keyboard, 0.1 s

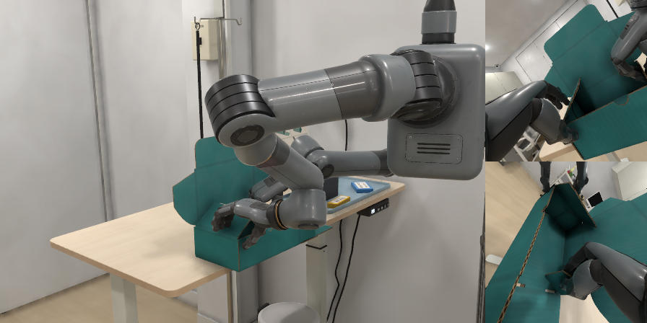R 40 457 1378, -15 94 31, -91 -2 -41, 0, tips 15 39 122, 24 52 124, 6 52 123, -13 51 119. L -25 422 1176, -44 81 39, 69 58 -43, 53, tips 16 -16 125, 27 -84 125, 6 -87 125, -16 -88 121. Base. Camera 1392, -1 21 98, 100 3 0

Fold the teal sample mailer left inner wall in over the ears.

L> a1 z7 thumb 0 5 -1 index 1 -3 0 middle 0 -1 0
